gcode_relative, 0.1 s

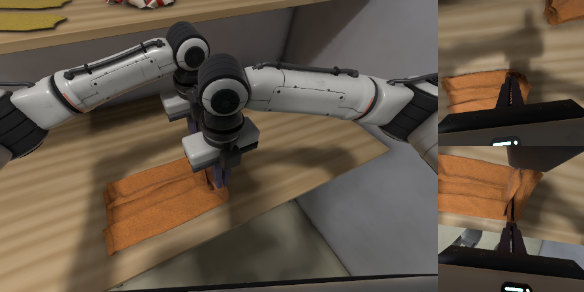R 356 -19 894, 0 0 -100, 38 -92 0, 5. L 497 41 891, 8 3 -100, 38 -92 0, 3. Base. Head -3 52. Camera 145 -4 1293, 62 -3 -78, -5 -100 0

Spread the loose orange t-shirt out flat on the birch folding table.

T1 G91 G1 X-2.6 Y6.3 Z0.0 A0.0 B0.0 C0.0 S0.0
T2 G91 G1 X-1.7 Y6.1 Z0.1 A0.0 B0.0 C0.0 S0.0
